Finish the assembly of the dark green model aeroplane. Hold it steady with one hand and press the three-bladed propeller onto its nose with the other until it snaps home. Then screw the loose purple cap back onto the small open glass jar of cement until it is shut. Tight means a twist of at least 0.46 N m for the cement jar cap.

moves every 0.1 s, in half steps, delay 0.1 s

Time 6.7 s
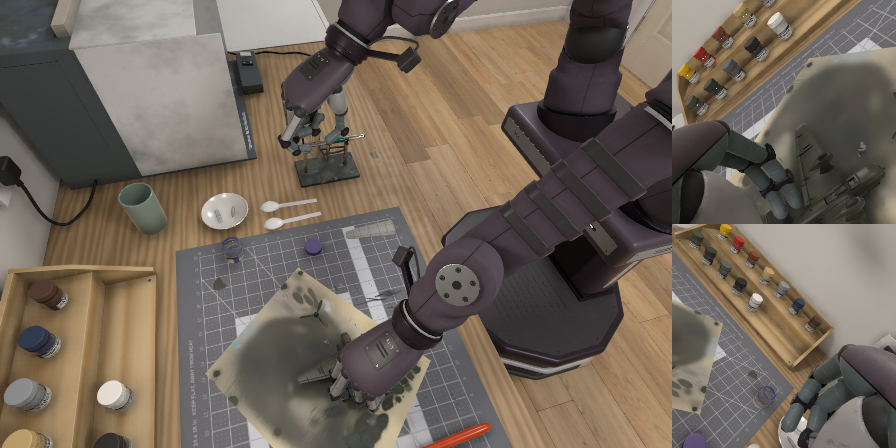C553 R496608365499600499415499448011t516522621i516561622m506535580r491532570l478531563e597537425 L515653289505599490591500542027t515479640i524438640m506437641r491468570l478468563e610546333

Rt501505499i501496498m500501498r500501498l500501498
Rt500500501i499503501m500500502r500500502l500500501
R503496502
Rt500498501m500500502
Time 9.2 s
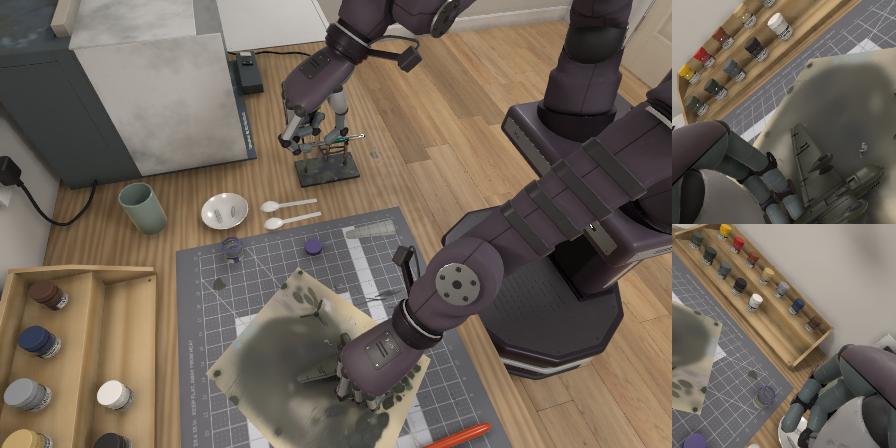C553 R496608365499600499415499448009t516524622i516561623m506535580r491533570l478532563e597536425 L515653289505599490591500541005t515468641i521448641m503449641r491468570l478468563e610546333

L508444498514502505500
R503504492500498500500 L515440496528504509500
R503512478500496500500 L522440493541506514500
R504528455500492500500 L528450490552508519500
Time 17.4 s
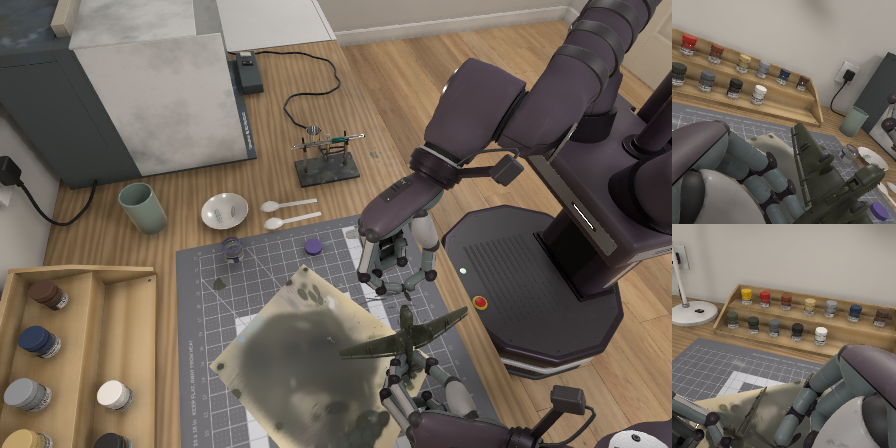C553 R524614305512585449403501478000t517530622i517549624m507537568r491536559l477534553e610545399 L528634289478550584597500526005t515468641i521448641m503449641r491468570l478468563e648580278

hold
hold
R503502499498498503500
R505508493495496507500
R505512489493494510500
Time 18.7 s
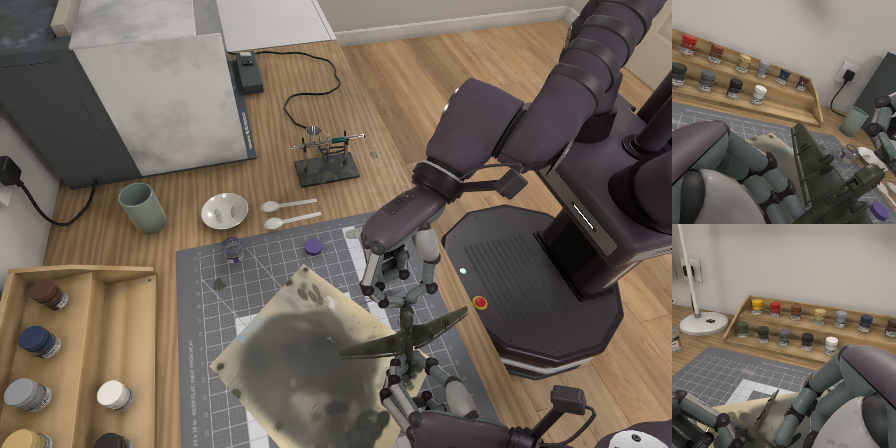C553 R524617301509583445404494474000t517530622i517549624m507537568r491536559l477534553e610546398 L528634289478550584597500526005t515468641i521448641m503449641r491468570l478468563e648580278

R503500499507500500500
R503500499514502500500
R504502498514502500500
R502502497
R504504498
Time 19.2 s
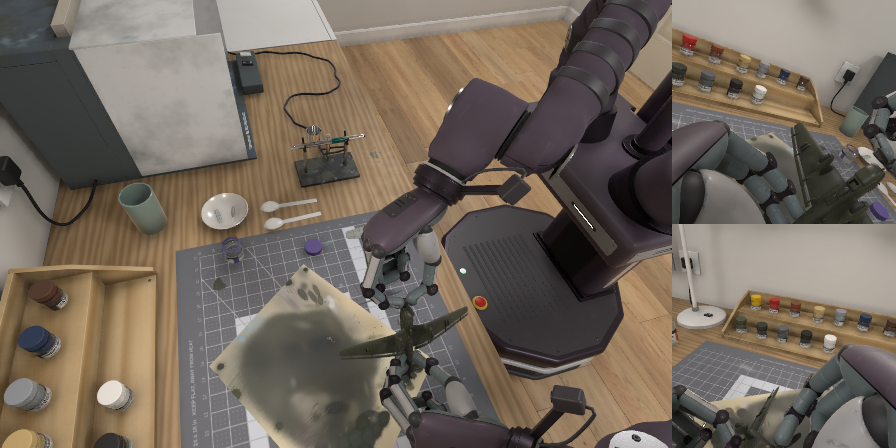C553 R524617301509586450404495474000t517530622i517549624m507537568r491536559l477534553e611547397 L528634289478550584597500526005t515468641i521448641m503449641r491468570l478468563e648580278

R503504499
R503504499
hold
R503502499
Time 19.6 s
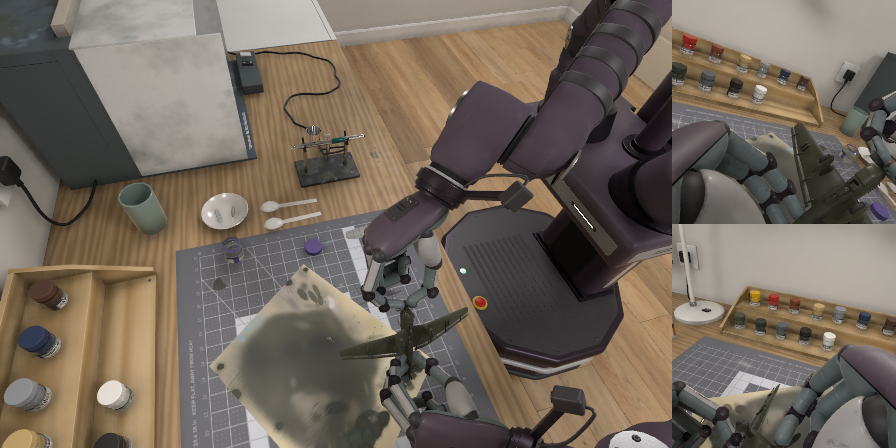C553 R525618301509587451403495474000t517530622i517549624m507537568r491536559l477534553e611548395 L528634289478550584597500526005t515468641i521448641m503449641r491468570l478468563e648580278

L501496503
R502498501
R502496504
hold
R501496506
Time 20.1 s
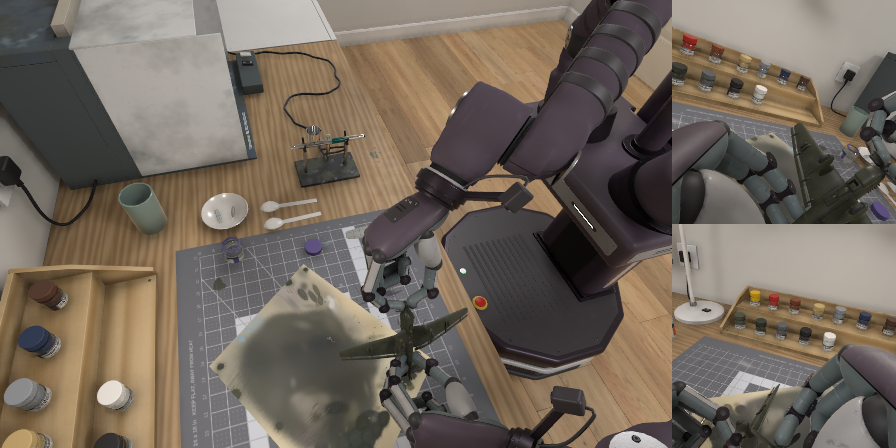C553 R525618301509587451403495474000t517530622i517549624m507537568r491536559l477534553e611548395 L528634289478550584597500526005t515468641i521448641m503449641r491468570l478468563e648580278

hold
R501496503
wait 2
Rt500503499i500497498
Rt500500499i500499500
Rt500498500i500502500
Rt499495500i499505500
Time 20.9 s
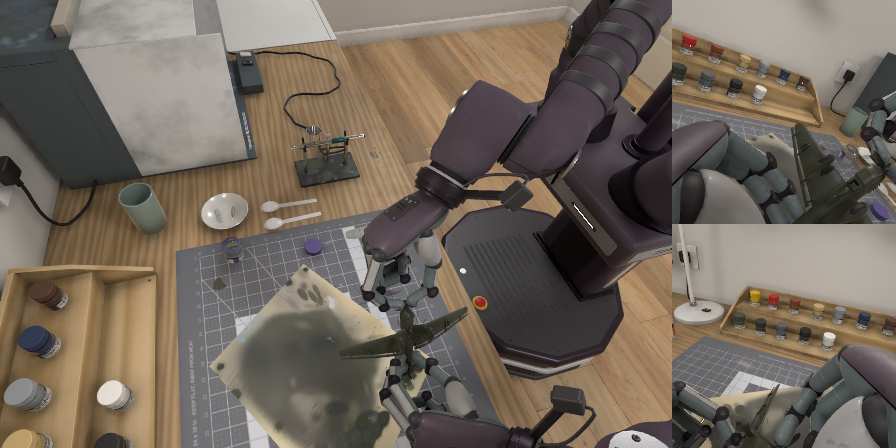C553 R524618301509587451403495474000t517530622i517549624m507537568r491536559l477534553e611548396 L528634289478550584597500526005t515468641i521448641m503449641r491468570l478468563e648580278

Rt499494500i499510499m500500502r500499503l500499502
Rt500498500i499507499m500499507r500498506l501498505
Rm500498509r500499507l501499506
Rt500502500m500499507r500498506l501499506
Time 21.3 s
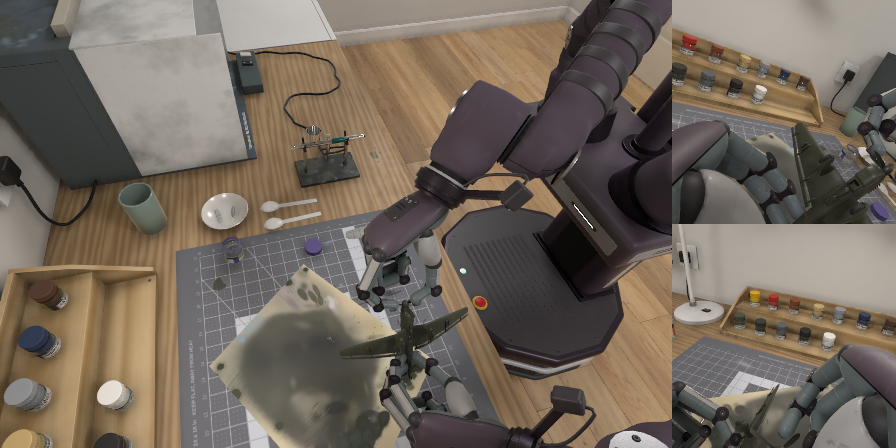C553 R524618301509587451403495474007t516524622i516557623m507536571r491534562l477533556e611548396 L528634289478550584597500526005t515468641i521448641m503449641r491468570l478468563e648580278

Rr500498505l500499504
Rm500500503
hold
Rl500500501
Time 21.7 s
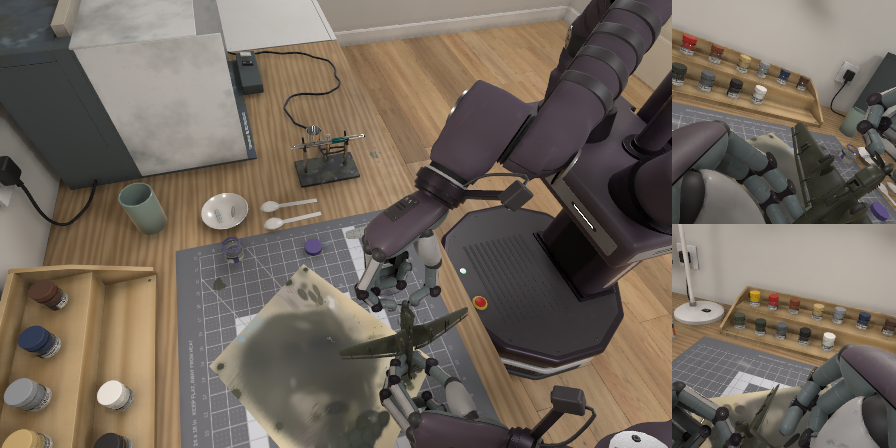C553 R524618301509587451403495474005t516526622i516558623m507535578r491532570l478532562e611548396 L528634289478550584597500526005t515468641i521448641m503449641r491468570l478468563e648580278

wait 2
R499486512
R496472524
R489454548
R485446568
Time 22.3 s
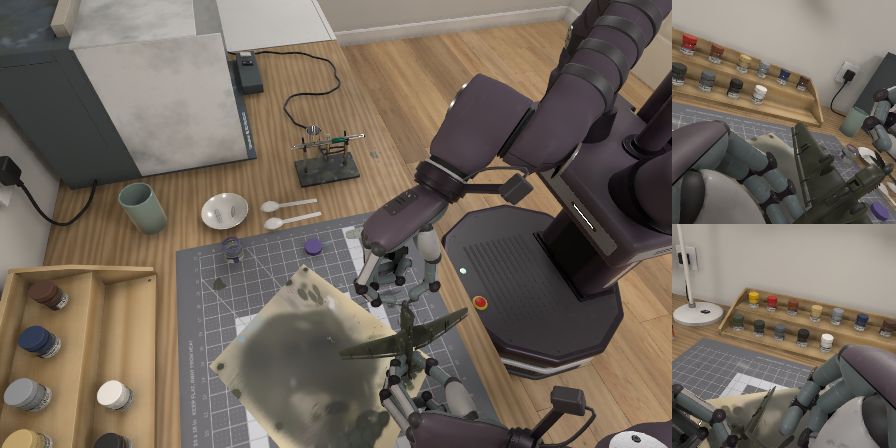C553 R524616302509587451403495474005t516526622i516558623m507535579r491532570l478532563e611547397 L528634289478550584597500526005t515468641i521448641m503449641r491468570l478468563e648580278

R485452565
R489466551
R494482530
hold
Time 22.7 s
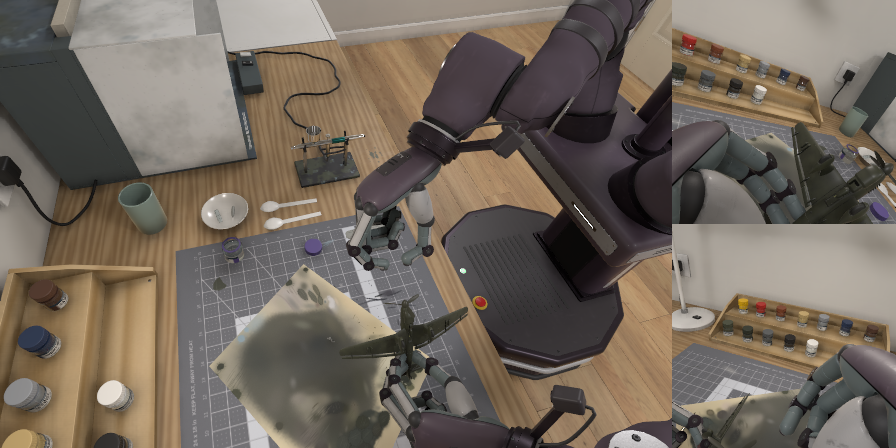C553 R522609312509587451403495474005t516526622i516558623m507535579r491532570l478532563e611541404 L528634289478550584597500526005t515468641i521448641m503449641r491468570l478468563e648580278

hold
R502496504
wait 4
Rt500497504i500505504m499500505
Rt501483515i499520513m498503523
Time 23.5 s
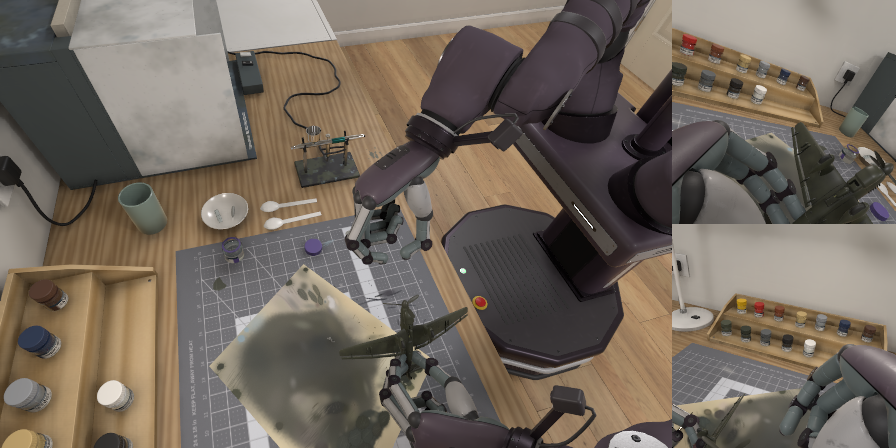C553 R521608313509587451403495474005t516526622i516558623m507535579r491532570l478532563e611540405 L528634289478550584597500526005t515468641i521448641m503449641r491468570l478468563e648580278

Rt500464518i501537517m498533551
Rt502458511i507543512m498557552
Rt500468501i505526504m501566535
Rt499484497i506514500m502544510
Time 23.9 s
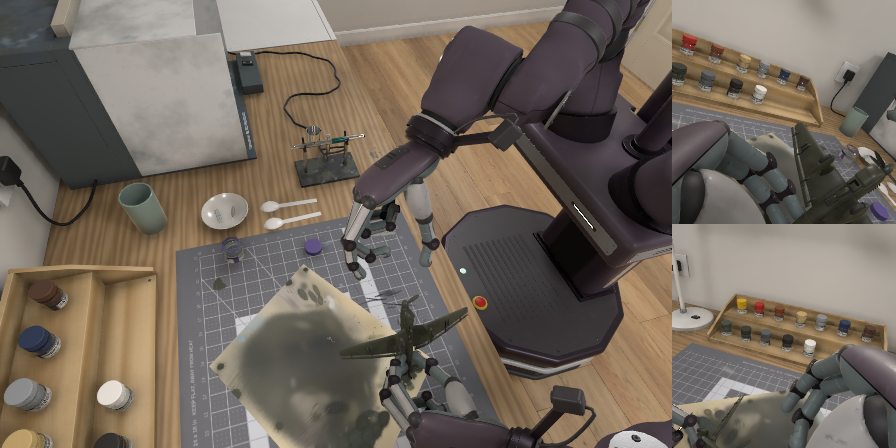C553 R521608313509587451403495474072t517492641i518595641m505563630r491532570l478532563e611540405 L528634289478550584597500526005t515468641i521448641m503449641r491468570l478468563e648580278

Rt498493498m502522501
hold
R499498504500498500500t499506502i501495500m500494500
R495502511503494502500t499516503i500488500m500489500
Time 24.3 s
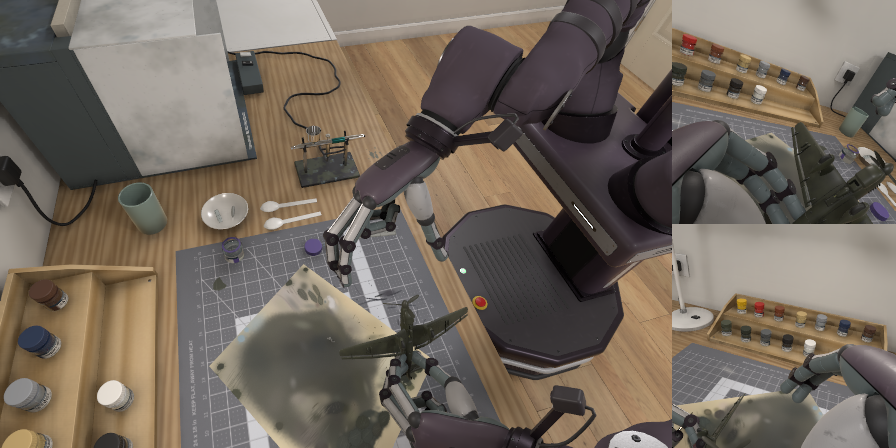C553 R521608313509587451403495474114t516476637i523609641m506608641r491532570l478532563e611540405 L528634289478550584597500526005t515468641i521448641m503449641r491468570l478468563e648580278

R486506520507488505500t500516502m500489500 L501498503
R474514538510476510500i500490500m500488500 L498498503494500498500
R459522557517466514500t500505500i500489500m500488500 L494500505486498495500
R445532574524452519500i500489500m500488500 L489502509472496491500
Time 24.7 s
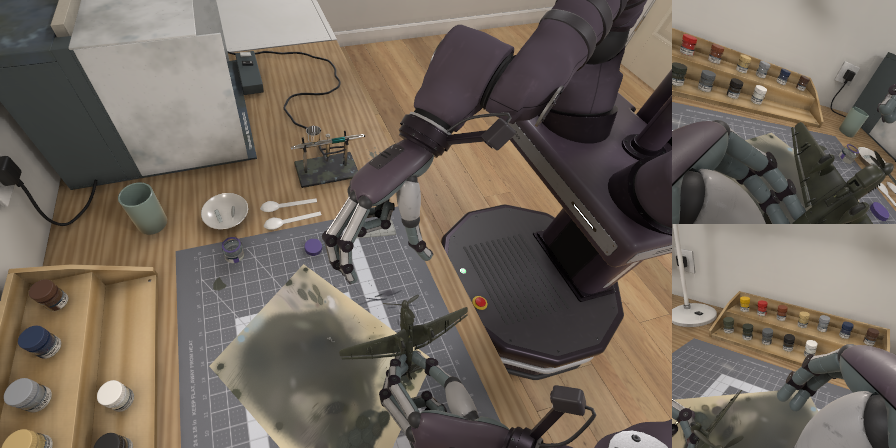C553 R520610315510588454405494469090t515491640i524597641m506596641r491532570l478532563e607540407 L528634289478550583597500526005t515468641i521448641m503449641r491468570l478468563e648580278

R436536587527444524500i500489500m500488500 L481504514461494486500
R430542595529438525500t500503498i500489500m500488500 L475506515448492481500
R428542598531436526500t500509499i500488499m500490499 L470508519437492479500
R428542598531436526500t500510500i500495500m500494500 L468510519429492476500
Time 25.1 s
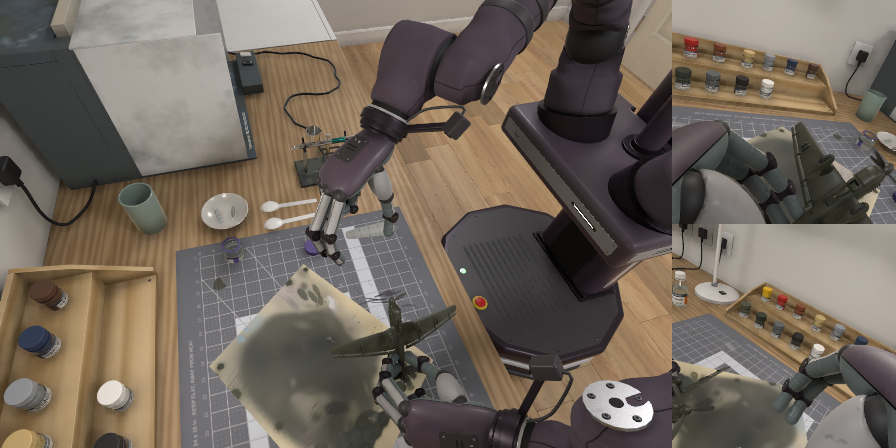C553 R512615325510594468416491447074t515493640i524584641m506581641r491532570l478532563e594543418 L526636290479563575596498528005t515468641i521448641m503449641r491468570l478468563e644570283

R430546595529438525500t500510500i500495500m500497500 L468510519428490475500e428392608
R441550583526446523500t500508500i501500500m500500501 L467508516428490477500e427404615
R451556571522454517500t500502500i500496499m500497499r500501499l500500499 L467506516431490480500e426420619
R467564552515466513500t500502500i500499500m500499500r500500501l500500499 L469508517434490479500e425436621
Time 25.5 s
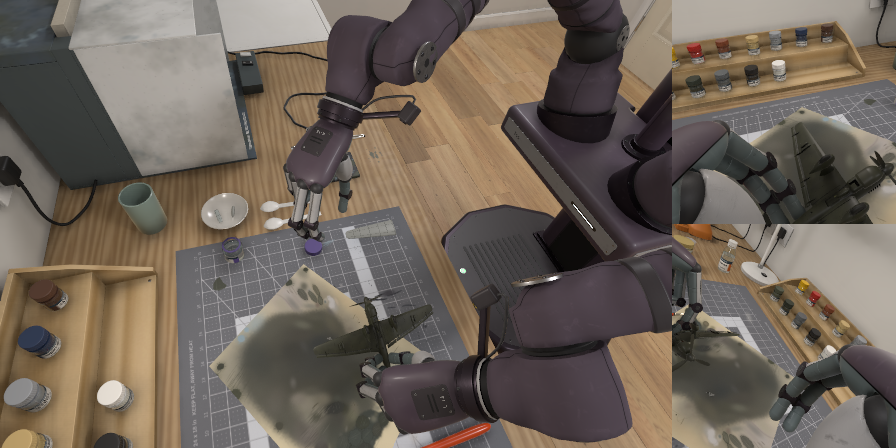C553 R499624343504599489443493418052t515507640i524574641m506573641r491532570l478532563e581550427 L521641291488589543594496534005t515468641i521448641m503449641r491468570l478468563e634553298

R477574537510478510500r500500501l500499500 L469510520438492481500e423452624
R487578523505488506500t500504500i500498500m500499500r500500499l500500499 L472516520445492484500e422466621
R495576511t500502500i500499500m500500499r500500499l500500501 L476520517455494488500e427480615
R499564504t500506499i500497499m500498499r500501497l500501498 L485524511468496490500e438494591
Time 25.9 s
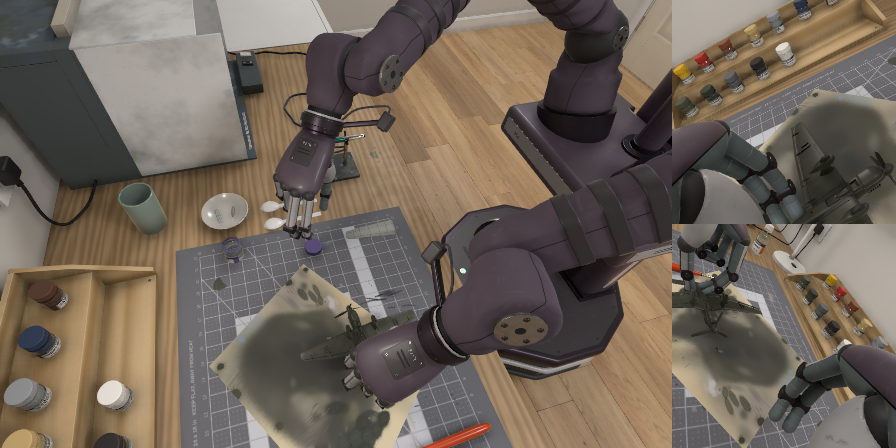C553 R494635350499600496456496410048t515509640i524573641m506572641r491532570l478531562e575557430 L517644292497599512592498539005t515468641i521448641m503449641r491468570l478468563e623545316

R501548503t500501500i500501500m500502500r500500501l500500501 L491528506e452504564
R502530501 L498530503489500498500e464510538
L501530503
L502526501
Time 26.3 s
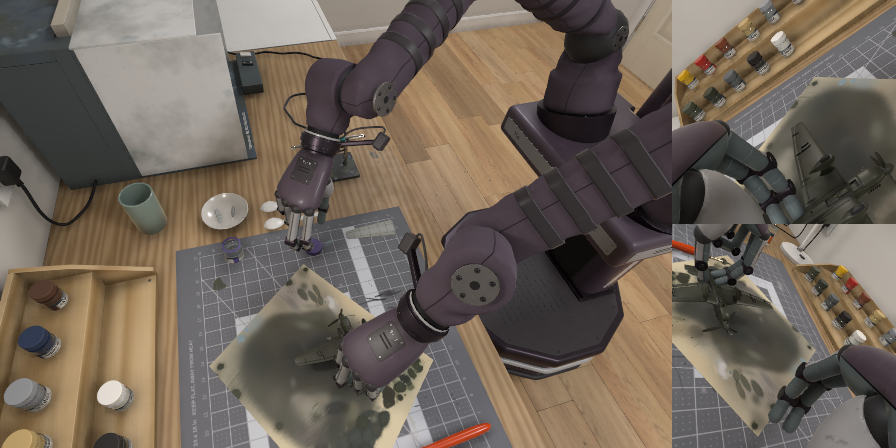C553 R494643350498600497457496410046t515512640i524572640m506573640r491532570l478532562e573560430 L515648292502600498591499541005t515468641i521448641m503449641r491468570l478468563e615544327

L502520501
L502514501
hold
hold
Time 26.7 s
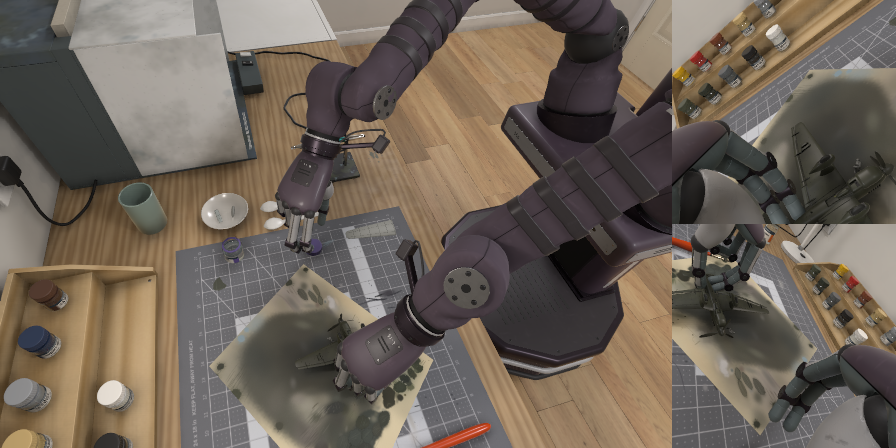C553 R494644350498600497457496410047t515511640i524573640m506573640r491532570l478531563e573560430 L515652292502600497591500540005t515468641i521448641m503449641r491468570l478468563e612545330

hold
hold
hold
R501504503 Lt499498499i500501500m501500500
R501512503 Lt500499500m501500500
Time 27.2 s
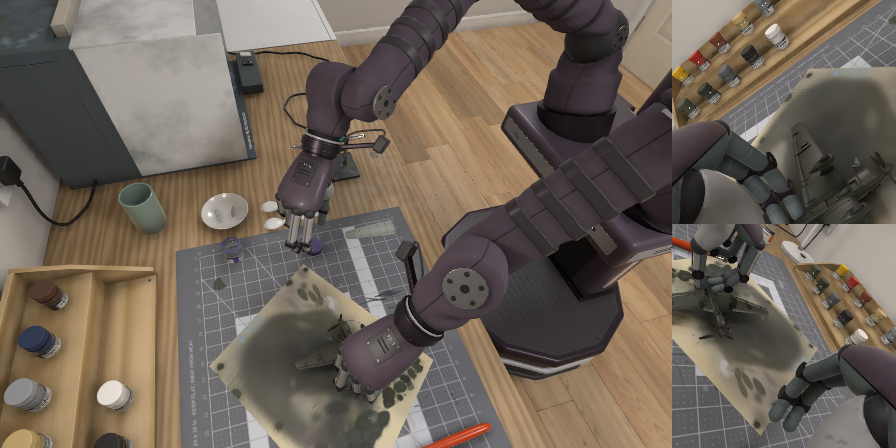C553 R494644350498600497457496410047t515511640i524573640m506573640r491532570l478531563e573560429 L514652292501600497591500540005t515468641i521448641m503449641r491468570l478468563e612545330

R499526504 Lt500501500i500499500m500499500
R499536504 Lt500503500i500497500m499497500
R500544507501498498500 Lt500506500i500494500m499495500
R500544507 Lt500509499i501490500m500491500
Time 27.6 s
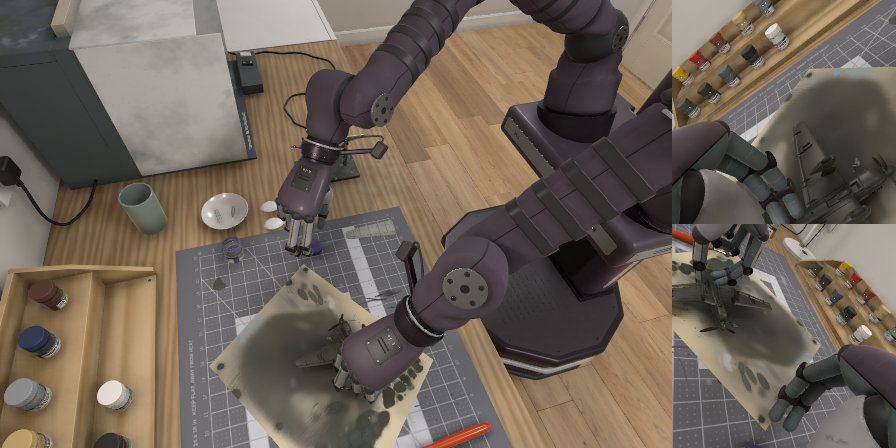C553 R493648350498600497457496410047t515511640i524573640m506573640r491532570l478531563e572561429 L515652292501600497591500540009t515470641i522446641m504447641r491468570l478468563e612545330

R499538504 Lt500506499i501495500m502494500
R501530503 Lt500502499
R502520501 Li501501499
Lm501500499
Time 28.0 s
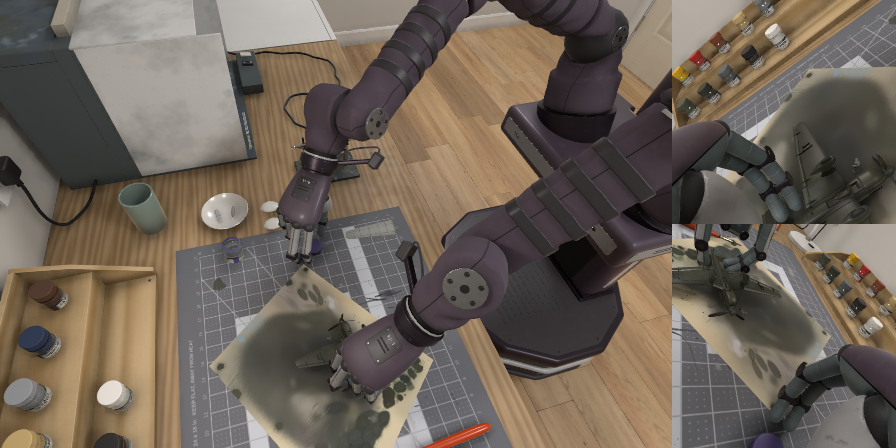C553 R493655351499600497458497409047t515511640i524573640m506573640r491532570l478531563e570565429 L514652292501600497591500540023t515478640i523439641m505440641r491468570l478468563e612545330

Lt500499500m501500500
Lm501500500
hold
hold
Rt500505500i500495500m500495500 L502484501
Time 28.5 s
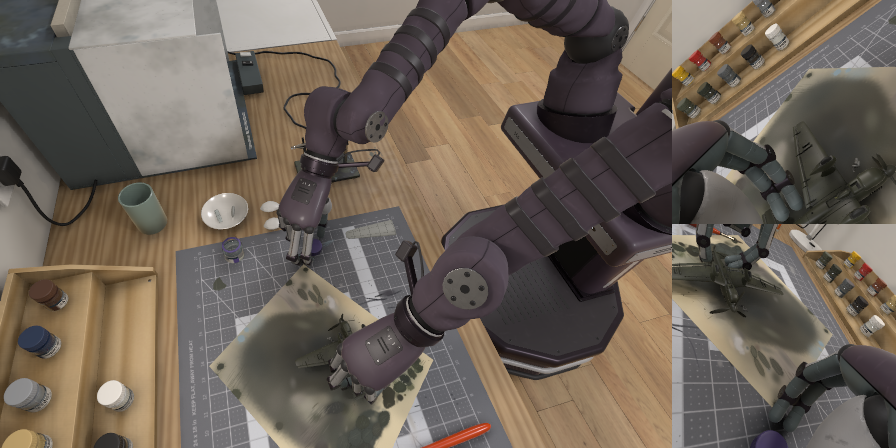C553 R493656351499600497458497409047t515511640i524573640m506573640r491532570l478531563e570565429 L515652292501600497591500540022t515477640i523439640m506439641r491468570l478468563e612545330

L502466501
Ri500495500 L502442501
Rt500504499i500495500m500495500 L503426502
Rt500504499i500495500 L502426504
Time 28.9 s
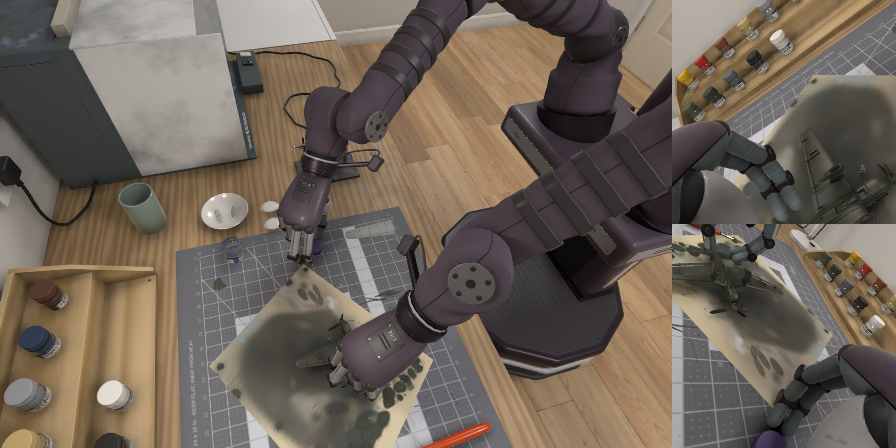C553 R493656351499600497458497409037t515516640i524567640m506568640r491532570l478531563e570565429 L514647292501600497591500541022t515477640i523439640m506439641r491468570l478468563e614544328

Rt500504500i500495500m500495500 L502436504
Rt500503500i500495500m500495500 L502456501
Rt500499500i500495500
Rt500502500i500499500m500500499
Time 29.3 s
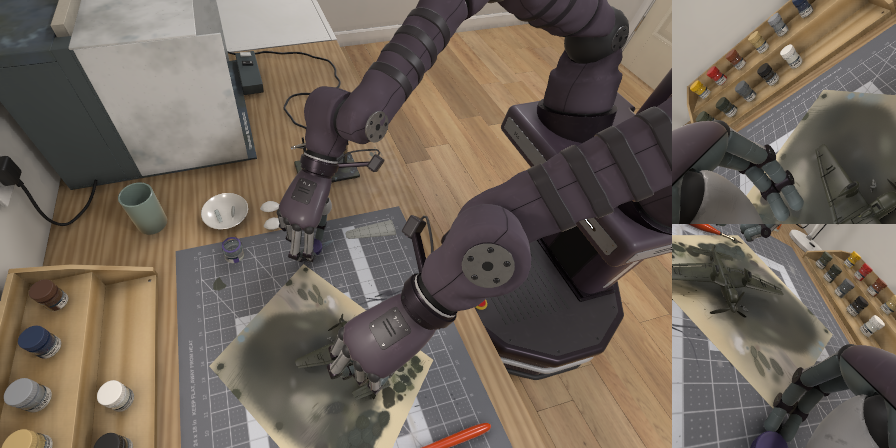C553 R493656351499600497458497409029t515518640i524562641m506563641r491532570l478531563e570565429 L514638292501600497591500540022t515477640i523439640m506439641r491468570l478468563e619541325

Rt500507499i499499499m500499499r500500498l500500499
Rt501512498i499498499m500498499r500500496l500500497
Rt501511498i499496498m500496499
Rt501510498i499494498m500494498r500501496l500500497 L501496503t500506500i500495500m500494500
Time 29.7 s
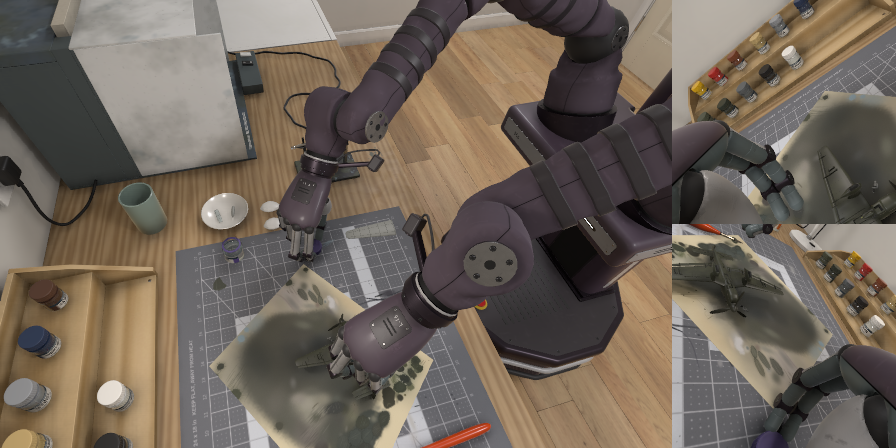C553 R493656351499600497458497409027t515520639i524562641m506563640r491532567l478532561e570565429 L515637292501600497591500540022t515477640i523439640m506439641r491468570l478468563e620541325

R502486501r500501496l500501497 L495492507503500502500t500517500i500483500m500483500
R502470504l500501497 L489484512507498505500
R505444506r500501497l500501497 L474478524516498509500
R513422513r500501497l500501497 L456474536527496514500
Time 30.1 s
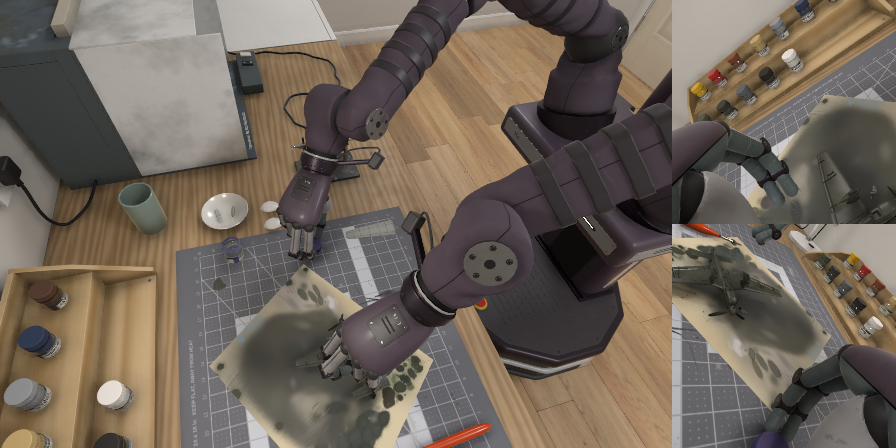C553 R493654351499600497458497409027t515520639i524562640m506563640r491533563l478532557e570565429 L514637293501600499591500541050t515490640i523425640m506425641r491468570l478468563e620541325

R522400527 L433476551541496521500
R533386540r500501497l500501497 L416480566552494526500
R545380555 L402484576561494532500
R554382566 L397488583565494532500
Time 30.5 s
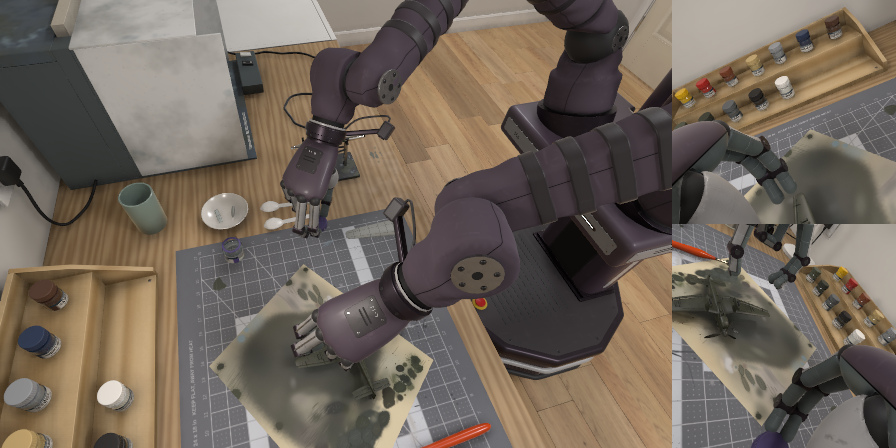C553 R497639355499600497458497409027t515520639i524562640m506563640r491535559l478534553e574556433 L502633302490597521590501543056t515493640i523422640m506423641r491468570l478468563e618545320

R560394575500492500500r500502499l499502499 L396492581566494535500
R565408578501484498500 L395498583564492534500
R568430581501468498500e538454579 L394512580559492531500
R569450583503454499500e526470579 L396526581554494527500
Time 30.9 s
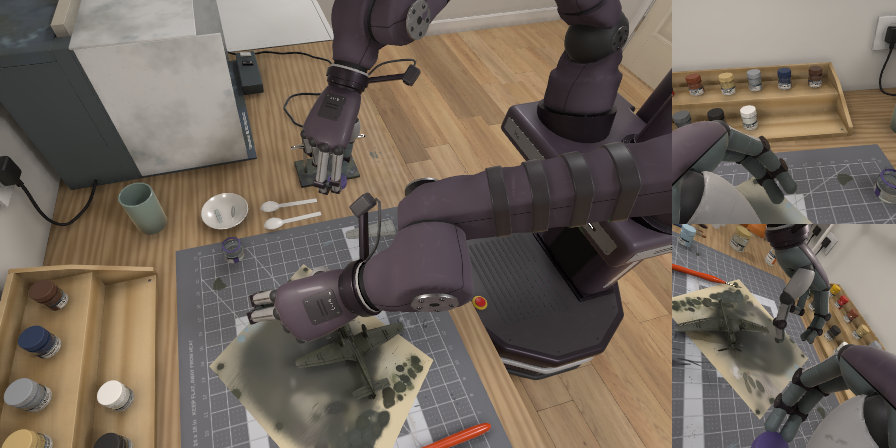C553 R506622366498600497462496408027t515520639i524562640m506563640r491537558l477536552e583543445 L485632317473582551589501546056t515493640i523422640m506423641r491468570l478468563e612557312

R571470585503440499500e512488578 L402542576546494524500
R571484585504432498500 L413552571539494522500
R571492585504426498500 L428550560530496516500
R567496582504426498500 L446542548521496512500
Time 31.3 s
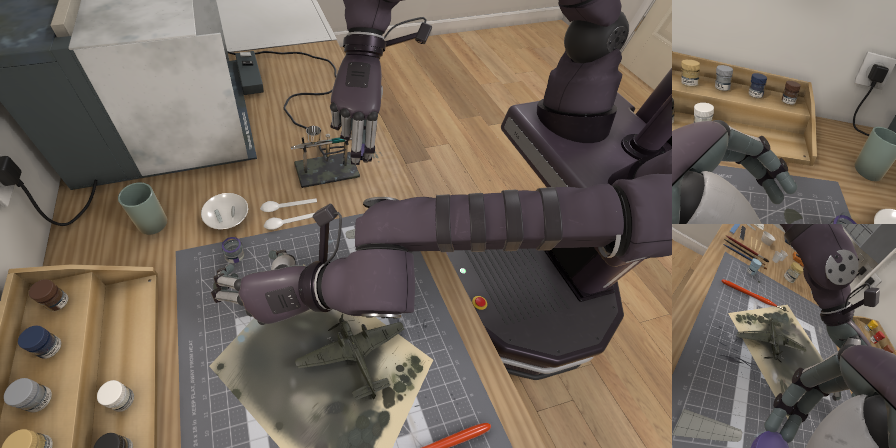C553 R516618379499600498491498400027t515520639i524562640m506563640r491537558l477536552e587538457 L469637329462563568587500549056t515493640i523422640m506423641r491468570l478468563e603575310

R561498573501434498500 L464528531513498509500
R552498562501444498500 L482516519508498506500
R537498545501460498500 L492506509
R524498529501474498500
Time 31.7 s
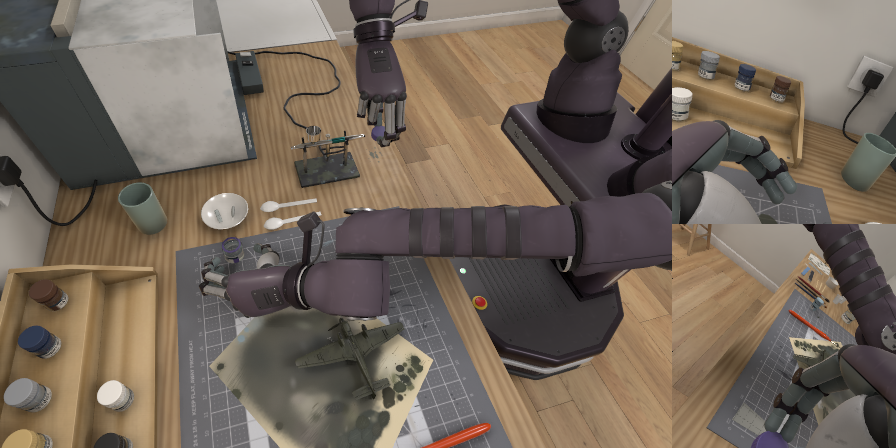C553 R525618390499600499525500403027t515520639i524562640m506563640r491537558l477536552e588539465 L463641334459556572587500549056t515493640i523422640m506423641r491468570l478468563e598585312

R514500515501486498500
hold
hold
hold
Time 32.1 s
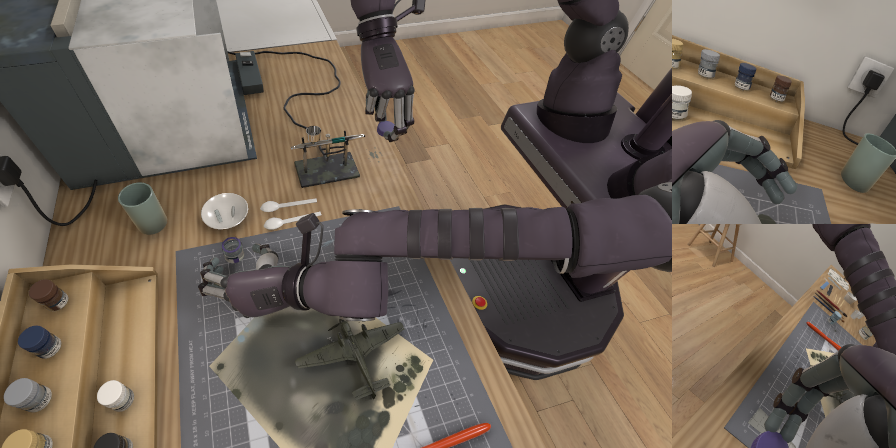C553 R527618393500600500533500406027t515520639i524562640m506563640r491537558l477536552e588539467 L462641335459555573587500550056t515493640i523422640m506423641r491468570l478468563e597586312

hold
R502498501
hold
L503498499
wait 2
L502504504
L499512509
Rt500510498 L492526519
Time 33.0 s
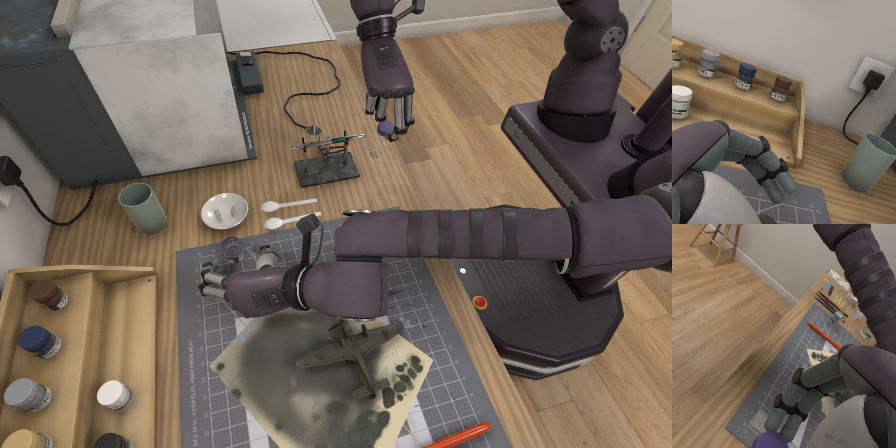C553 R527618393500600500534500406027t515520639i524562640m506563640r491537558l477536552e588539467 L462642335459555572587500550056t515493640i523422640m506423641r491468570l478468563e597586312

L485536526
L482546534
L480548537
L481542538
